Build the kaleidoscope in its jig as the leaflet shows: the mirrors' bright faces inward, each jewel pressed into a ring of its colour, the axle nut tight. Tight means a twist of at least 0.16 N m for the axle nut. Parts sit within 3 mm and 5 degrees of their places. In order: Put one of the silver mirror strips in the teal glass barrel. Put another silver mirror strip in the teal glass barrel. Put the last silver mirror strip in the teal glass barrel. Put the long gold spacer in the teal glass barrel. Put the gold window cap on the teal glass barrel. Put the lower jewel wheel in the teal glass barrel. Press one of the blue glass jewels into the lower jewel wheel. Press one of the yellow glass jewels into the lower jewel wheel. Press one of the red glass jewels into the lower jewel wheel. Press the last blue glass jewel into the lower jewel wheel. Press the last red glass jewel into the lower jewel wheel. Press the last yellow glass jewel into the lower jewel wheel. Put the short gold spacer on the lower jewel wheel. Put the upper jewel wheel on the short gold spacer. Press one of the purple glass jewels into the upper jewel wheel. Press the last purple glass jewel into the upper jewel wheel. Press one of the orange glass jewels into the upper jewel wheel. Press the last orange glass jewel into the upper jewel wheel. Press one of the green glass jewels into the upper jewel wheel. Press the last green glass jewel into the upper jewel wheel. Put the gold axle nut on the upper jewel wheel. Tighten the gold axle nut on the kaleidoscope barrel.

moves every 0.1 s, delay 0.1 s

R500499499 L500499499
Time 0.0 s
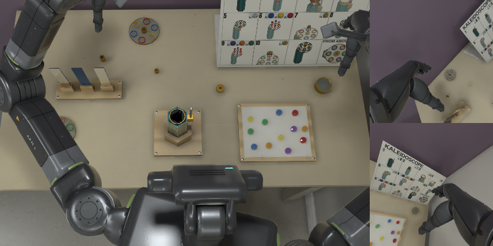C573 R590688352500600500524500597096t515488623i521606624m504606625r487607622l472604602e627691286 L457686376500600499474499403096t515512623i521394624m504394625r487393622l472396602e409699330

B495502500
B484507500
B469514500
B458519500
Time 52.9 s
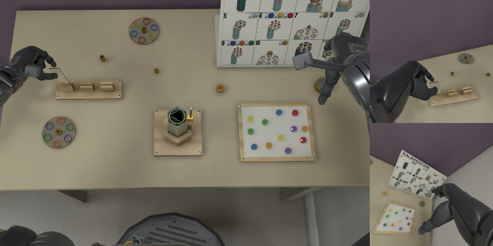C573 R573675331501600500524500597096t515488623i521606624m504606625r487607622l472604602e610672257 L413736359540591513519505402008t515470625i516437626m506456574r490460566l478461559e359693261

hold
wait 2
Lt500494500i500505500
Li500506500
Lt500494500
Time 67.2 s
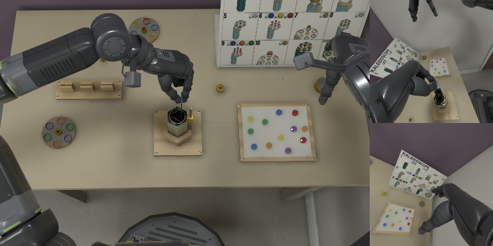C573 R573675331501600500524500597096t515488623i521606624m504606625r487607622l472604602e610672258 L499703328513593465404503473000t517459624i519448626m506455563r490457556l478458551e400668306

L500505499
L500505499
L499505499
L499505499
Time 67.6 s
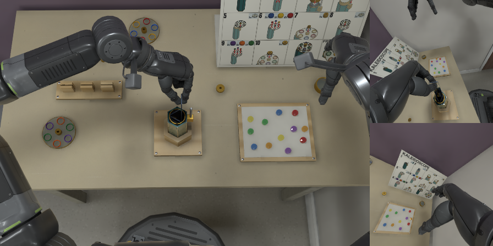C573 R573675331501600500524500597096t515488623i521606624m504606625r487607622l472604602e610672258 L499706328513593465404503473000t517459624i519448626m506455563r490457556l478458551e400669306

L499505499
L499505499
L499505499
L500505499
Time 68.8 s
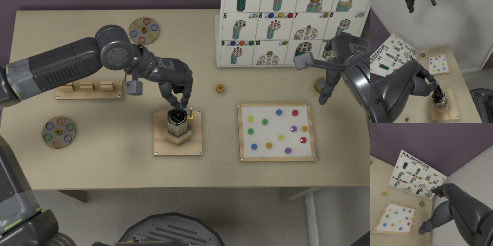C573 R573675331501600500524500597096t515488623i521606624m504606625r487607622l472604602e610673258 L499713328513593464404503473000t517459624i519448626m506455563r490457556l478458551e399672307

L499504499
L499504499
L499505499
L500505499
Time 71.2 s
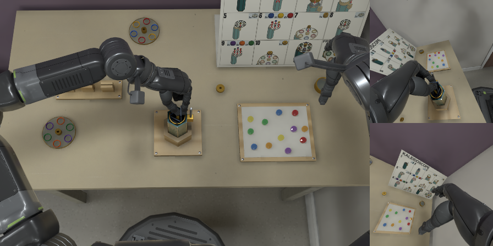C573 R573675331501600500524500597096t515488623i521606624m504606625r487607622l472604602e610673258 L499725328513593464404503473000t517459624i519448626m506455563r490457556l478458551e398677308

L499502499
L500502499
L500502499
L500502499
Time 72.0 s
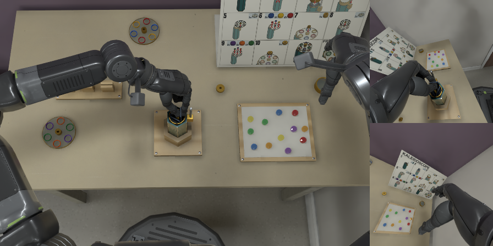C573 R573675331501600500524500597096t515488623i521606624m504606625r487607622l472604602e610672258 L499727328513593465404503473000t517459624i519448626m506455563r490457556l478458551e398677308

L499502499
L500502499
L500502499
L500502499
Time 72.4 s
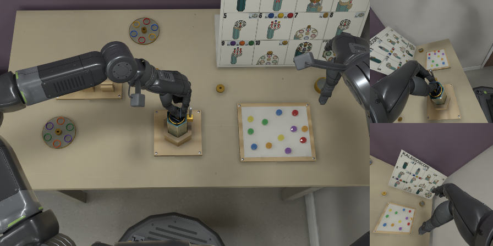C573 R574675331501600500524500597096t515488623i521606624m504606625r487607622l472604602e610673258 L499729328513593464404503473000t517459624i519448626m506455563r490457556l478458551e398678308

hold
hold
hold
Lt503492497i500509496
Lt500499500i500501500
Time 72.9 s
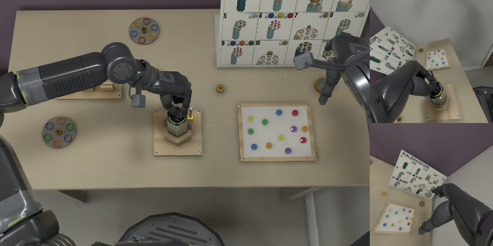C573 R573675331501600500524500597096t515488623i521606624m504606625r487607622l472604602e610673258 L499729328513593464404503473000t517459624i519448626m506455563r490457556l478458551e399679308

L499498499t500501500i500499500
Lt500502500i500499500
Lt500502500i500499500
Lt501502499i500496500
Lt501503500i500493500
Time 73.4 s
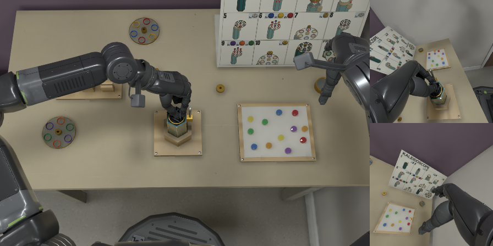C573 R574675331501600500524500597096t515488623i521606624m504606625r487607622l472604602e610673258 L499729328513593465404503473000t517463625i519448626m506455563r490457556l478458551e398679308

Li500492499
Lt500501500i500493498
Lt499499500i499497500m500501504r500501502l500501501
Li498499501m500501505l500500502
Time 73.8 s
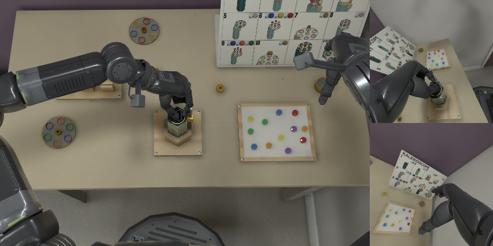C573 R573675331501600500524500597096t515488623i521606624m504606625r487607622l472604602e610673258 L499729328513593465404503473002t517465625i519442625m506455563r490457556l478458551e398679308

Li499501501
Li499501500r500500502l500500501
L500498499t499500500i499501500m500500504l501503503
L500496499m500500505r500503504l501503504
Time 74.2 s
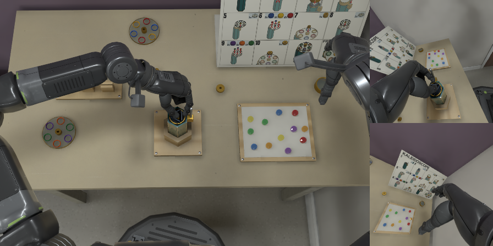C573 R573675331501600500524500597096t515488623i521606624m504606625r487607622l472604602e610673258 L499729328513593465404503473000t517464625i518441626m506456568r490458559l478458553e398679308

L499491500i499501500m500500505r500503504l500501503
L498487501t499500500m500500503r500502504l500500503
L495482503500499501500i499501500m500500502l500500503
L492481504501496502500r500500502
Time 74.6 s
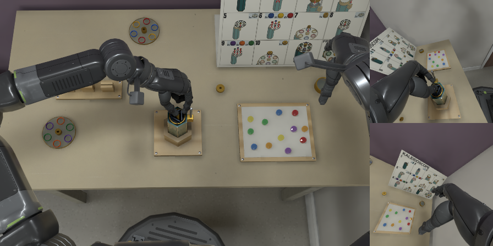C573 R573675331501600500524500597096t515488623i521606624m504606625r487607622l472604602e610673258 L498725328513593465404503473000t516464624i517442626m506457573r490461563l478461557e398678308

L487483507502492502500
L483487508503490503500r500499501e488486489
L480489510503489504500r500499501
L482489509503489504500
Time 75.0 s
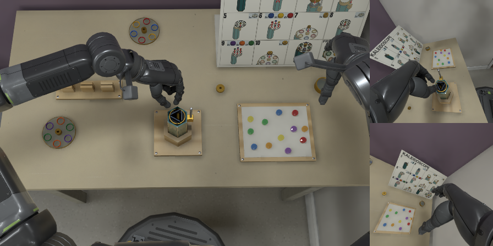C573 R573675331501600500524500597096t515488623i521606624m504606625r487607622l472604602e610672258 L492719332514594469408501462000t515464624i516442626m506457574r490461565l479461559e394673305

L484492508503490503500
L488492506502492502500r500500501
L491494505502495502500
L494495503501497502500
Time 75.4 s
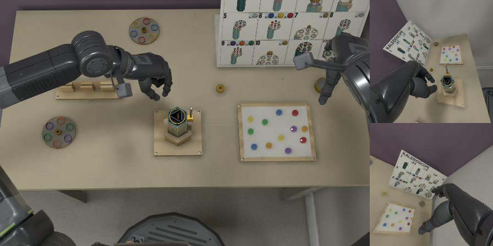C573 R573675331501600500524500597096t515488623i521606624m504606625r487607622l472604602e610672258 L486716335514595474413499450000t515464624i516442626m506457574r490460566l479461559e390670300

hold
hold
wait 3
Rr500499500
Ri501500500m501500500r500482501l500495503
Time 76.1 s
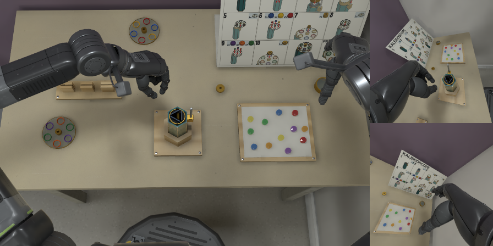C573 R573675331501600500524500597096t515488623i521606624m504606625r487607622l472604602e610672258 L485715336513596474414498448000t515464624i516442626m506457574r490460566l479461559e389669300

Ri502500500r501452490l503467506
Rm502500500r502437461l507440489
Ri502500500r502455449l507442460
Rr502481459l502469454
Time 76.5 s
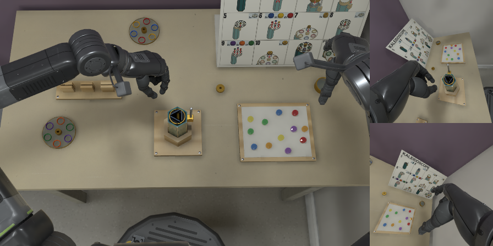C573 R573675331501600500524500597096t515488623i523605624m505606625r489547599l477556602e610672258 L485715336513596474414498448000t515464624i516442626m506457574r490460566l479461559e389669300

Rr501497482l501494469
Rr500500496l501501491
R500500499t500502501i500495501m500498500r500500495l501500496 L499500500501499500500t500501500i500499500
R503506502t500507501i500489501m500492500r500501496 L495502504501498500500t500507500i499493499
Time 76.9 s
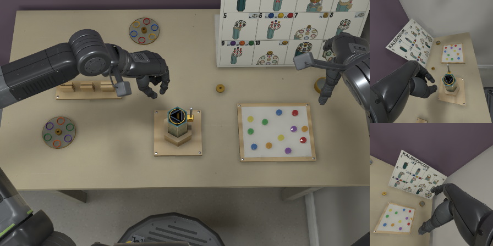C573 R573675331501600500524500597096t515488623i524605624m506606625r490540570l479539562e610672258 L485715336513596474414498448000t515464624i516442626m506457574r490460566l479461559e389669300

R507513505500499500500t500511501i500486501m500488500 L489505509501496500500t500512500i499489499
R511523510t500512501i500489500m500488500 L482509517501493500500
R514530514500499500500t500511500i500496500m500489500 L478512523501490500500e491504494
R517535515500498500500t500505500i500497500m500495500 L475513525501489501500
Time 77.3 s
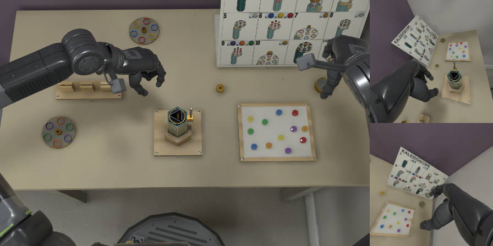C573 R577682334500600500523500597077t515500624i524590626m506593625r490540566l479539560e611675257 L480719341515596477419498442015t515475625i515432625m506456574r490460566l479461559e387671298

R518535515m500499500 L475513525501489501500
R518534515501499500500t500510500i500493500m500495500r500500498l500501498 L475514525502489501500
R517534515501499500500t500503500i499500500m500499500r500500499l500501500 L475515525502489501500
R517534515501498500500t500509500i500497500m500495500r500500499l500500499 L475515525502489500500
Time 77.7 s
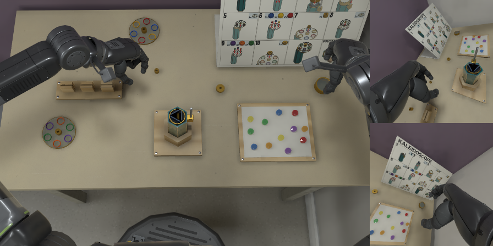C573 R584697341500600500521500598064t515508625i524586626m506588625r490540565l479539559e614684256 L469725352517597481429499430017t515476624i515431625m506456574r490460566l479461559e383673296

R517534516t500496500i500503500m500501500r500500501l500500501 L475515524502489500500e495504497
R518535516500498500500 L475514525502489501500
R517535515 L476512525502489501500
R518537515500499500500 L475514525501489501500
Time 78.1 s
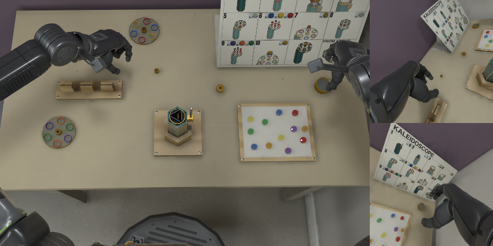C573 R591712348500600500518500598066t515507625i524588626m506588625r490540566l478539559e615690255 L459731363519597486441500419017t515476624i515431625m506456574r490460566l479461559e381675295

R518535516501499500500 L475513526502489501500
R517534516501498500500 L475514525502489501500
R517535515 L475515524502488500500
R516535514501499500500 L476516523502488500500e503503503
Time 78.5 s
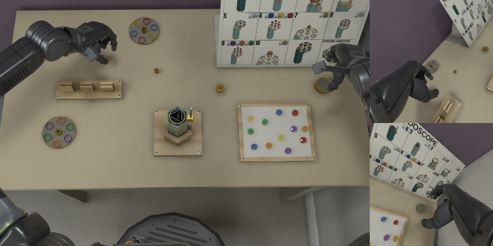C573 R598728356500600500516500599068t515505624i524588626m506588625r490540566l478539560e614696256 L448738373520598491455501411017t515476624i515431625m506456574r490460566l479461559e381678295

R515535514501499499500e495518508 L478517522502490501500
R514536513 L482521519501493501500e506506507
R513538512 L486527515500496501500
R512530511501500500500 L491523512
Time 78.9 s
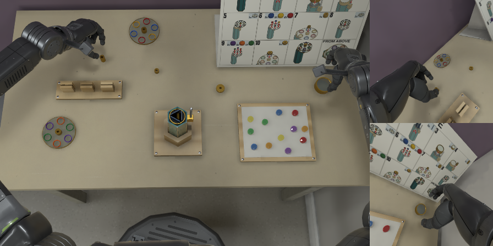C573 R604743362501600500515500599068t515505624i524588626m506588625r490540566l478539560e611704259 L439747382520598494466502406017t515476624i515431625m506456574r490460566l479461559e382681297

R510529508 L494525506501499500500
R508521505 L496520503
R505516503 L497515502
R503508502 L498508501
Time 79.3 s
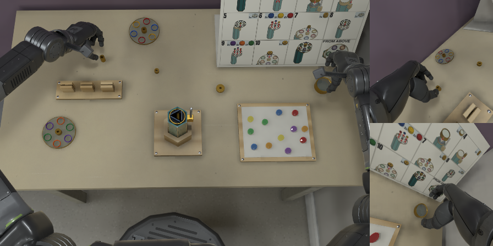C573 R608755366501600500515500599068t515505624i524588626m506588625r490540566l478539560e608709262 L437757386520598496467502405017t515476624i515431625m506456574r490460566l479461559e384686300

hold
hold
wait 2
L501499499
R500498498 L502498499
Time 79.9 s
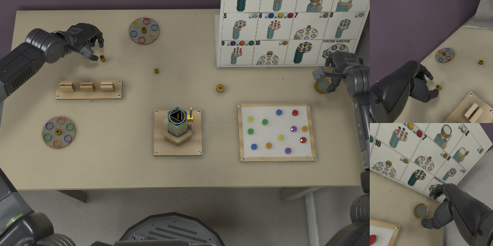C573 R609756366501600501515499599068t515505624i524588626m506588625r490540566l478539560e608709262 L436758386520598496467503405017t515476624i515431625m506456574r490460566l479461559e384687300

hold
hold
hold
R500502499 L500502499t500497500
R501507499 L500505499t500493498i500505499m500500499r500500499l500500499
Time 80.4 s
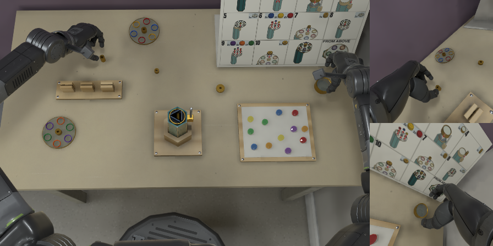C573 R608756366501600501515499599068t515505624i524588626m506588625r490540566l478539560e608709262 L437758386520598496467503405017t515476624i515431625m506456574r490460566l479461559e384687300

R501513498 L500509498t500497499i500501500m499500500r499500500l501500500
R501516498 L501511498t500495499i500504499m500500499r500499499l500500499
R501517498 L500513499t500503501i500498501m500500501r500500501l500500501
R501517498 L500512499e505504504
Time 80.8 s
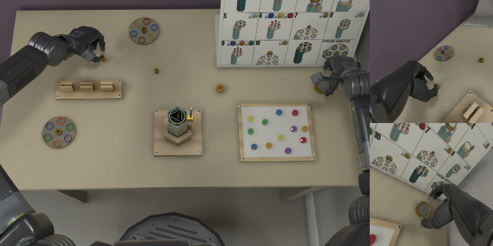C573 R609763366501600501515499599068t515505624i524588626m506588625r490540566l478539560e607712262 L437763386520598495467502405010t515470623i515434625m506457574r490460565l479461559e385689301

R500516498 L500511499
R499512499 L500508499
R500510499 L500508499t500501500
R501506500 L500504500
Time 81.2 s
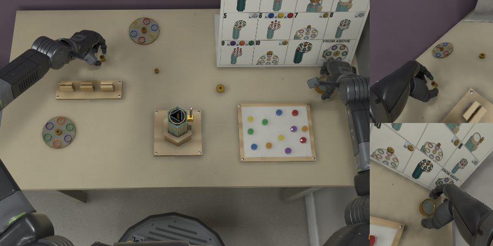C573 R609769366501600500515500599068t515505624i524588626m506588625r490540566l478539560e606714262 L437768386520598495467502405015t515474624i515432626m506457574r490460567l478461560e386690302

R500503499
hold
hold
hold
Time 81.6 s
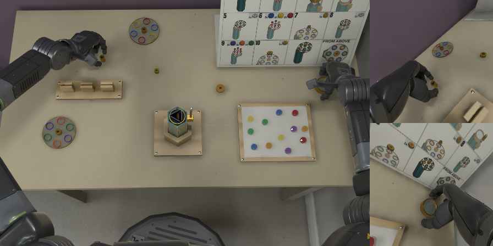C573 R609770366501600501515499599068t515505624i524588626m506588625r490540566l478539560e606714262 L437768386520598496467503405015t515474624i515432626m506457574r490460567l478461560e386691302

hold
Rt500505500i500496500m500495500 L501499499t500496500i500505500
hold
Ri500496500m500495500 Lt500496500i500506500
Rt500504500i500496500m500495500 Lt500496500i500506500
Rt500504500i500496500m500495500 Li501506500
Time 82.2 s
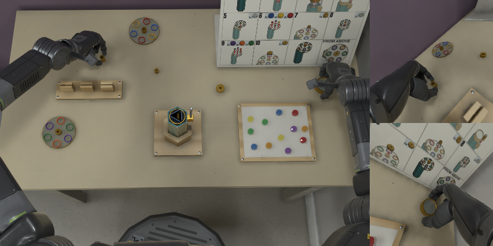C573 R609770366501600500515499599059t515510625i524585626m506583625r490540566l478539560e606714262 L437768386520598496467503405009t515470624i515437626m506457574r490460567l478461560e387691302

Rt500504500i500495500m500495500 Lt500497500i501506500
Rt500504500i500495500m500495500 Lt500496500
Rt500504500i500495500m500495500 Lt500495499i501506498m500500499r500500499l500500499
Rt500504500i500495500m500495500 Lt501488496i502512495m500500497r500500497l501500497
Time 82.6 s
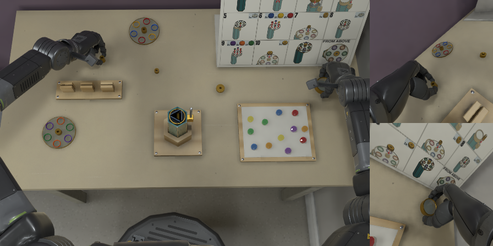C573 R609770366501600501515499599049t515514625i524579626m506577625r490540566l478539560e606714262 L437768386520598496467503405005t515468625i516441626m506457575r490460567l478461560e387691302

Rt500499500i500494500m501500500 Lt502483494i503517493
Ri500497500 Lm500500497r500500497
Rt500507499m500497499r500500499l500500499 Lt501483494i502517493m500500497r500500497l501500497
Rt501516498i499496499m500493498r500500497l500500497 Lm500500497r500500497
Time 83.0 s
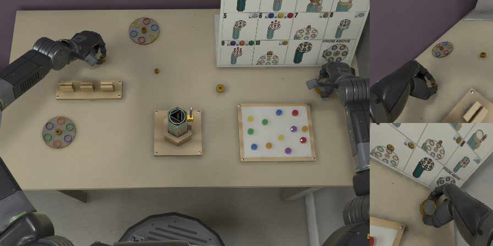C573 R609770366501600501515499599047t515513625i524574626m507576626r490540566l478539560e606714262 L437768386520598496467502405002t516466624i517443625m506456572r490460564l479461557e387691302

Rt501520496i499493498m499491497l501500497 Li502517494m500500497r500500497
Rt501518497i499492498r500500497 Lm500500497r500500497l500500498
Rt501518497i499490498m500490498r500500497l501501498
Rl501501498 Lt502484495i503517493m500500497r500499497l500499498
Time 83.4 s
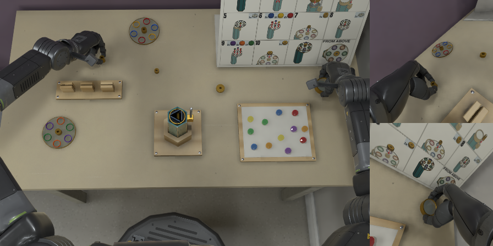C573 R609770366501600500515499599043t516517624i523575625m506575625r490540563l479539557e606714262 L437768386520598496467502405002t515466624i516443626m506456568r491460560l479461554e387691302

Rr500500497l500500498
Rr500500497l500500498 Lm500500497l500499499
Lt502483494r499499499l500499499
Rr500501497l500501498
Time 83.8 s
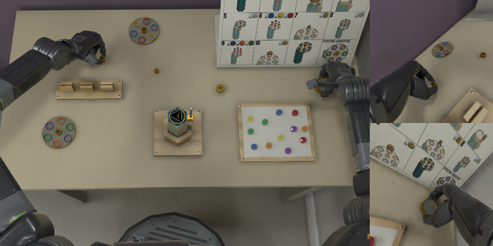C573 R609770366501600501515499599043t516517624i524574625m507574625r490540560l479540554e606714262 L437768386520598496467503405002t516467624i516444625m507456565r491460557l479460552e387691302

Li503516494m500499498r499499499l500499499
hold
Rr499501499l500501498
Lr500498499
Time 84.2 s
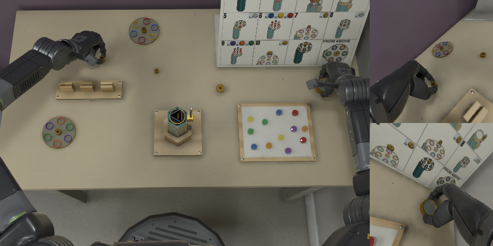C573 R609770366501600501515499599043t516517624i524574625m507574625r490541557l478541552e606714262 L437768386520598496467503405003t516466624i517443626m507455562r490459556l478458551e387691302

R500496499 L501496498
R500491499r500502499 L501491498
R500485498 L500487499
R499480497 L500486499
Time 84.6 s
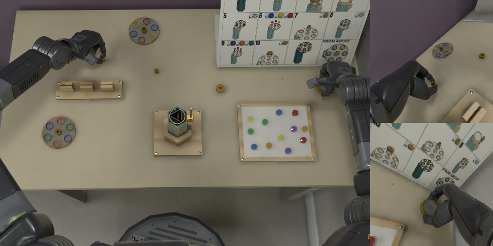C573 R609768366501600500515499599043t516517624i524574625m507574625r490543556l478542551e606714262 L437767386520598496467502405003t516466624i517443626m507455562r490457556l478458551e386690301

R497473496 L500483499
R494465494 L500477499
R489462493500498500500 L500473498e498488497
R481465491500495500500e506490496 L502474496
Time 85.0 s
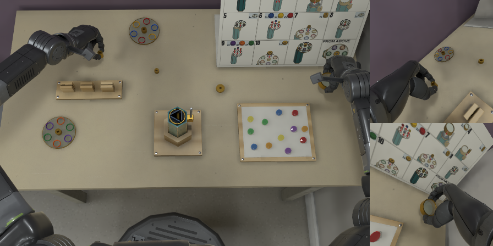C573 R607756364501600501515499599043t516517624i524574625m507574625r490543556l478542550e609709260 L437759386520598496468503405003t516466624i517443626m507455562r490457556l478458551e385688300

R472470490500492501500 L503475494500501500500e497489497
R467477489499491501500 L504479492499503500500
R464474491500490500500 L507475491500505500500
R463475489500490500500 L508478487500506500500
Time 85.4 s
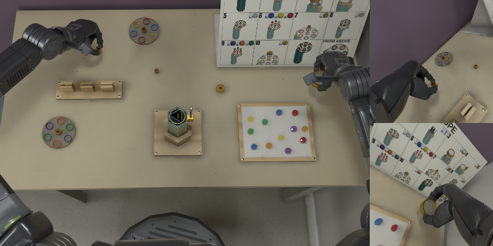C573 R595744360500600501504499600043t516517624i524574625m507574625r490543556l478542550e612706258 L438749384520598495465502406003t516466624i517443626m507455562r490457556l478458551e383683298

R462476489500490500500 L509480484500507500500
R464476490500491500500 L509481484500507500500
R463477490500491500500 L510482484500507500500
R464477490500490501500 L511481485500507500500
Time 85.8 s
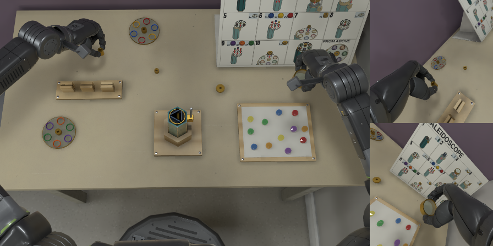C573 R580735356501600501490499599043t516517624i524574625m507574625r490543556l478542550e612703259 L442741378520598493456503410003t516466624i517443626m507455562r490457556l478458551e381681295

R465477489499490501500 L510481484500507500500
R464476489499490500500 L510480484499507500500e498493496
R463475489500490500500 L511480483499507500500
R463476489500491500500 L511480483500507500500
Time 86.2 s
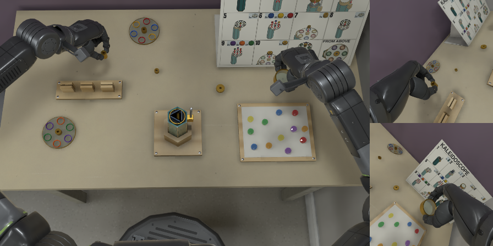C573 R564725351501600501476500597043t516517624i524574625m507574625r490543556l478542550e610700261 L446734372519598491447502415003t516466624i517443626m507455562r490457556l478458551e379679293

R463478489500491501500 L510482482500507500500
R463477490500490501500 L510480484500507500500
R463478489500490500500 L510482485500506500500
R464482488500490500500 L509484487500505500500
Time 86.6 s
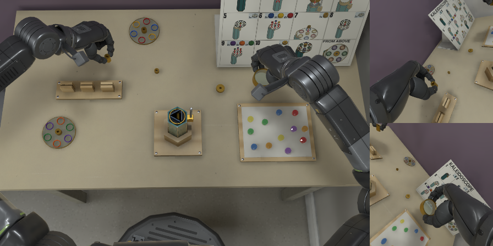C573 R549716347500600501463499593043t516517624i524574625m507574625r490543556l478542550e606695266 L450726365518598489439502421003t516466624i517443626m507455562r490457556l478458551e378677292

R463486487500490500500 L507487488499505500500
R462490486500491500500 L505490491499504500500
R460494484500491501500 L504494494
R460496484500491501500
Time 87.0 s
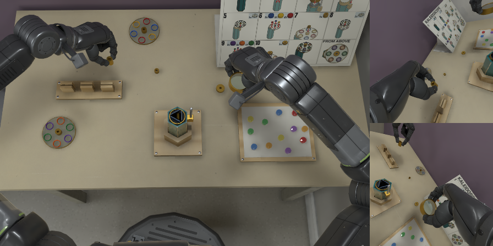C573 R532711341501600501450499587043t516517624i524574625m507574625r490543556l478542550e601692271 L453722361517598488434502425003t516466624i517443626m507455562r490457556l478458551e378676291

R460498483500490500500
R460498484500490500500 L501498499t503484495i502517493
R460498484500491500500
R459498484500491501500
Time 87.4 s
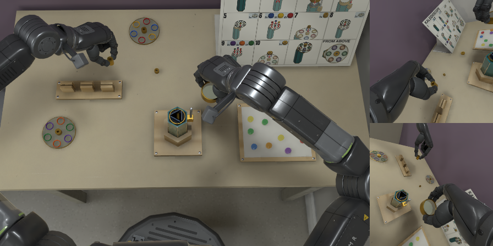C573 R515711334500600501439499579043t516517624i524574625m507574625r490543556l478542550e595691276 L453722361517598487434502425003t516466624i516443626m507455562r490457556l478458551e378676291

R461501483500490501500
R465504484500491500500
R474510488500493500500
R485517493
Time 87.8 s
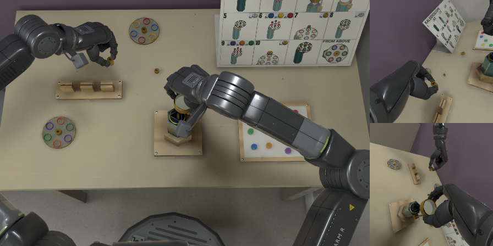C573 R498713327500600501428500570043t516517624i524574625m507574625r490543556l478542550e585692282 L453722361517598487434502425003t518467624i516443626m507455562r490457556l478458551e378676291

R496521497 Lt500483494
R501518498 L501498499501500500500
R501514498
R500512498
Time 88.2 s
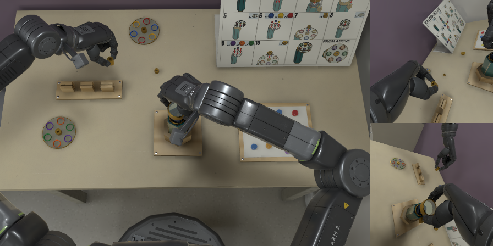C573 R497720327500600501428499569043t516517624i524574625m507574625r490543556l478542550e586695282 L453722361517598488434502425003t517467624i516443626m507455562r490457556l478458551e378676291

R500511499
R501511499
R501508499
L501499498
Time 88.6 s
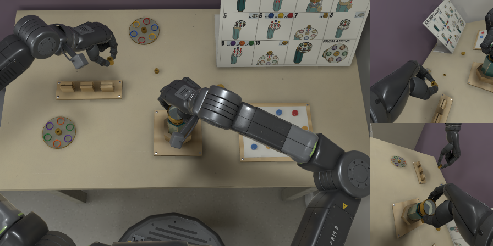C573 R497726327500600501428499569043t516517624i524574625m507574625r490543556l478542550e586699282 L453722361517598488434502425003t517467624i516443626m507455562r490457556l478458551e378676291

hold
Lt499483494
hold
hold
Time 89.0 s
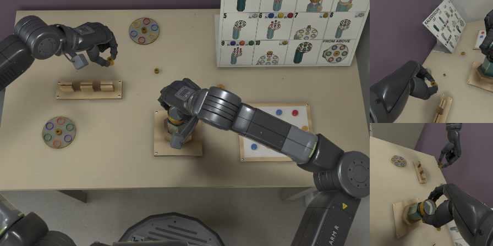C573 R497726327500600501428499569043t516517624i524574625m507574625r490543556l478542550e586699282 L453722361517598488434502425003t517466624i516443626m507455562r490457556l478458551e377676291

R501500499t501527494i499487498m499486495l500500501
R501501500t501532492i499485497m499483494
R501502500t502533491i499484497m499482494
R500502500
